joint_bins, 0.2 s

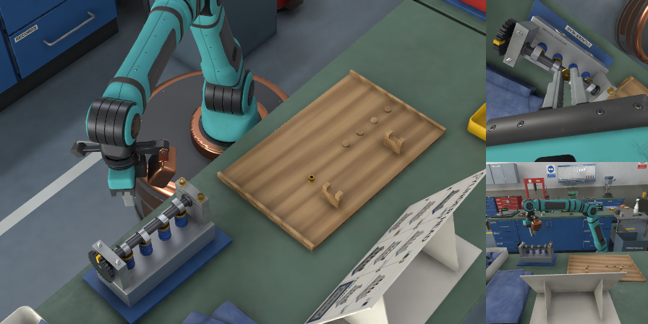R joints 78 17 66 0 96 -106, 218 -747 223, 0 0 -100, -46 89 0, 12. Camera 888 -1549 1533, -29 57 -77, 90 43 -2

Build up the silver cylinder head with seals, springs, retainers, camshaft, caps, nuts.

133 145 103 127 137 94 0
